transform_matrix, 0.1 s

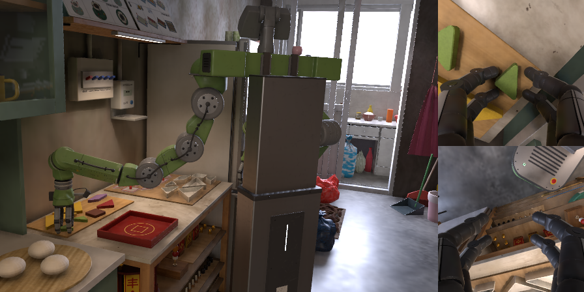R 326 -145 110, 0 0 -100, -46 89 0, 60, tips 18 -38 147, 18 37 147, -18 37 147, -18 -38 147. L 260 664 23, 0 0 -100, -98 20 0, 35, tips 18 25 147, 18 -25 146, -18 -25 146, -18 25 146. Base. Camera -1151 760 616, 88 -44 -20, -44 -90 5
right matrix: -0.890 -0.455 0.001 0.326 -0.455 0.890 0.002 -0.145 -0.001 0.001 -1.000 0.110; gripper: 0.060; thumb: 0.018 -0.038 0.147; index: 0.018 0.037 0.147; middle: -0.018 0.037 0.147; ring: -0.018 -0.038 0.147
left matrix: -0.205 -0.979 -0.005 0.260 -0.979 0.205 0.000 0.664 0.001 0.005 -1.000 0.023; gripper: 0.035; thumb: 0.018 0.025 0.147; index: 0.018 -0.025 0.146; middle: -0.018 -0.025 0.146; ring: -0.018 0.025 0.146
base: 0.000 0.000 0.000

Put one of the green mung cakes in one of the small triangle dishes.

right matrix: -0.890 -0.455 0.001 0.326 -0.455 0.890 0.001 -0.145 -0.001 0.001 -1.000 0.109; index: 0.018 0.038 0.147; middle: -0.018 0.038 0.147
left matrix: -0.205 -0.979 -0.004 0.260 -0.979 0.205 0.001 0.664 0.000 0.004 -1.000 0.023; gripper: 0.033; thumb: 0.018 0.023 0.147; index: 0.018 -0.023 0.146; middle: -0.018 -0.023 0.146; ring: -0.018 0.023 0.146
